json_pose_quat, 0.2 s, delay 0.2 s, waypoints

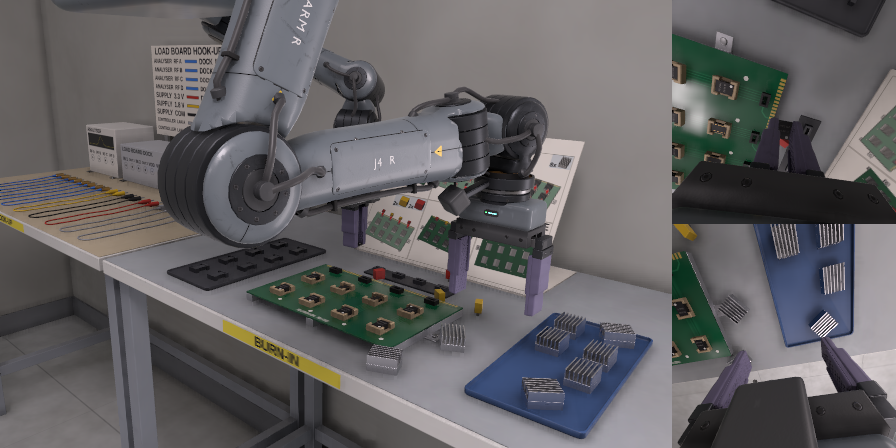R 247 -305 123, 0 0 -100, 0 -100 0, 94. L 414 73 78, 0 0 -100, 99 13 0, 16. Base. Camera -408 -631 403, 71 65 -26, 68 -74 1
{"right": {"position": [0.247, -0.305, 0.123], "rotation": [0.000, 1.000, 0.000, 0.000], "gripper": 0.094}, "left": {"position": [0.414, 0.073, 0.078], "rotation": [0.001, 0.659, 0.753, 0.002], "gripper": 0.016}, "base": [0.000, 0.000, 0.000]}

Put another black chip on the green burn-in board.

{"right": {"position": [0.247, -0.304, 0.123]}, "left": {"position": [0.404, 0.058, 0.078], "rotation": [0.001, 0.594, 0.804, 0.002], "gripper": 0.012}}
